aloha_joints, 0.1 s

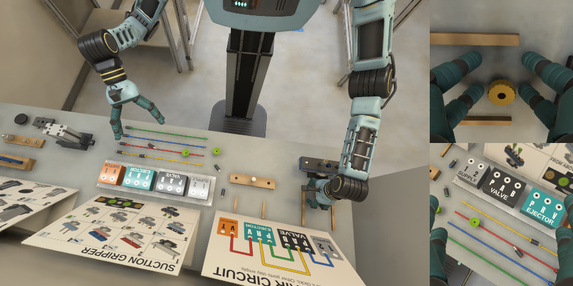R joints -12 35 22 131 59 -83 73, 447 -302 286, 58 34 -74, 50 -87 0, 112, tips 19 -66 131, 19 66 131, -19 66 131, -19 -66 131. L joints 36 27 -36 53 41 -76 9, 527 322 16, 0 0 -100, -100 -1 0, 36, tips 19 26 131, 19 -26 131, -19 -26 131, -19 26 131. Torso joints 832. Base. Camera 649 -21 803, -33 -9 -94, -16 99 -4
[0.623, 0.468, -0.620, 0.917, 0.715, -1.335, 0.153, 0.32, 0.019, 0.026, 0.131, 0.019, -0.026, 0.131, -0.019, -0.026, 0.131, -0.019, 0.026, 0.131, -0.206, 0.607, 0.387, 2.291, 1.026, -1.445, 1.275, 1.00, 0.019, -0.066, 0.131, 0.019, 0.066, 0.131, -0.019, 0.066, 0.131, -0.019, -0.066, 0.131, 0.832, 0.000, 0.000, 0.000]

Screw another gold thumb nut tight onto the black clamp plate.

[0.623, 0.468, -0.620, 0.917, 0.715, -1.335, 0.153, 0.27, 0.019, 0.021, 0.131, 0.019, -0.021, 0.131, -0.019, -0.021, 0.131, -0.019, 0.021, 0.131, -0.206, 0.607, 0.387, 2.291, 1.026, -1.445, 1.275, 1.00, 0.019, -0.066, 0.131, 0.019, 0.066, 0.131, -0.019, 0.066, 0.131, -0.019, -0.066, 0.131, 0.832, 0.000, 0.000, 0.000]
